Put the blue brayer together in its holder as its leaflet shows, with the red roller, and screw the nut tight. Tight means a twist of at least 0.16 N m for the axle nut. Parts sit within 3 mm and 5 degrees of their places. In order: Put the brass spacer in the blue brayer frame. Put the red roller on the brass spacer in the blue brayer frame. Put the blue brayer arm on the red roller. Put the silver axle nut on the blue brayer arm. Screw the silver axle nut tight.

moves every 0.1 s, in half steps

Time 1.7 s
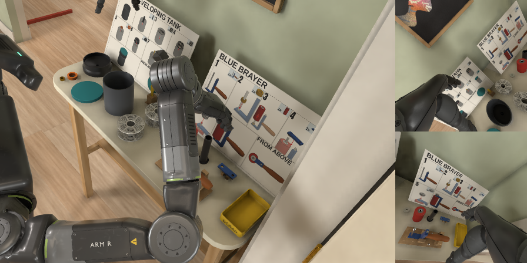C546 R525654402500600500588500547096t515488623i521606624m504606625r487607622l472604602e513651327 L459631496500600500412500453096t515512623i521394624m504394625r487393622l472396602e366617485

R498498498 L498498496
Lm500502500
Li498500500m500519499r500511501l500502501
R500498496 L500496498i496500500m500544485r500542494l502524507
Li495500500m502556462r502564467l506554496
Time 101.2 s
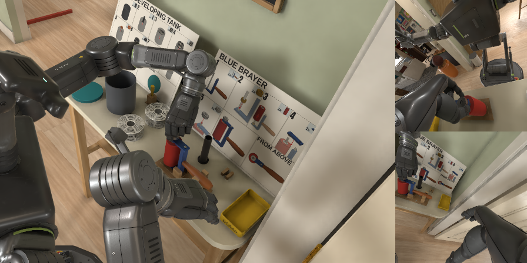C546 R512647334500600500589500545096t515488623i521606624m504606625r487607622l472604602e506642259 L510687424501600500538500593012t518473624i517436625m507455563r490458556l478458551e453657470

Lt498501499i501498500
Lt497504499i500495500m500500501r500500501l500500501
Lt497505500i499493500m500501506r500501502l501503503
Lt498505500i498494500m500502507r500501506l500501504
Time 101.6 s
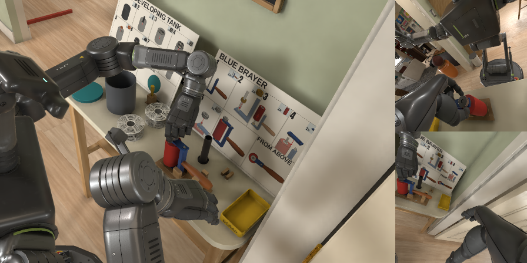C546 R513647334500600500589500545096t515488623i521606624m504606625r487607622l472604602e506642259 L510687423501600500538500592019t515477624i517430625m507456566r490459558l478460553e454657469

L496498500500496500500t499502500m500501507r500501505l501502504
L498498500500460500500i499499500m499500506l501500505e467494526
L498498502502414500500t500499500r500500502l501501504
L498498504500386500500r500500502l500500503
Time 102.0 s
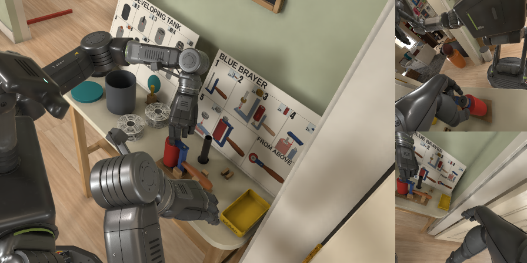C546 R513647334500600500589500545096t515488623i521606624m504606625r487607622l472604602e506642259 L511687423500600501504499600020t515478624i515428625m506457573r490460563l479461558e449656474

L496498502500376498500r500500502l500500502e406480556
L498498500498378498500r500500502
L498496498498380498500r500500502e421442528
L498498498498388498500
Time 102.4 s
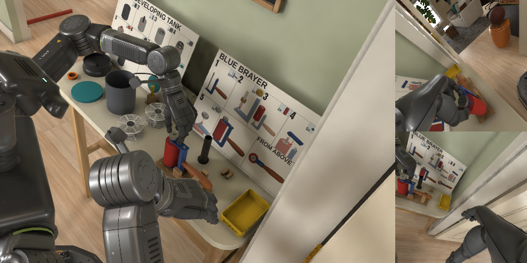C546 R512646334500600500589500545096t515488623i521606624m504606625r487607622l472604602e506642259 L511687423499600501431499572020t515477624i515428625m506457573r490460566l479461559e432651482

L498498500500396498500e456428494
L498498500500400498500m500500501
L498498500500402498500
L498498498500400498500i499501500
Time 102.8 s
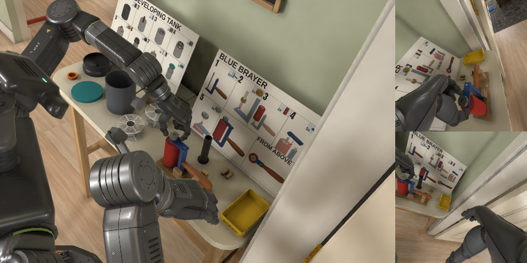C546 R512647334500600500589500545096t515488623i521606624m504606625r487607622l472604602e506642259 L511687424500600501401500514020t515477624i515428625m506457574r490460566l479461560e426638480

L498498498500394500500e534430446
L500496498500384500500i500501500m500499500
L500496498500378500500e564430415
L500498500500376500500
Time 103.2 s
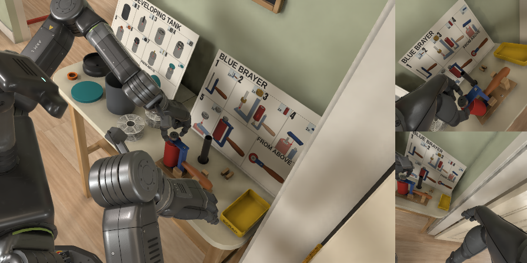C546 R512647334500600500589500545096t515488623i521606624m504606625r487607622l472604602e506641259 L511687424500600500419500441020t515477624i515428625m506457574r490460566l479461560e435625468

L500496500502376500500
L498496500502376500500e576474403
L496498500500374502500t500496500i500504500
L494498500500378502500e564500419
